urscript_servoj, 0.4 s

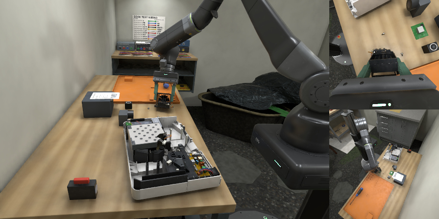R joints 39 55 66 23 72 -127, 507 -327 51, 9 41 -91, 98 -21 0, 65. Torso joints 490. Camera 566 523 379, -7 -91 -41, -100 6 5
servoj([0.6736, 0.9610, 1.1559, 0.4025, 1.2488, -2.2093])
rq_move(104)
set_torso([0.490])

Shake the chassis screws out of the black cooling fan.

servoj([0.7183, 1.0079, 1.0916, 0.5019, 1.3694, -2.2691])
rq_move(127)
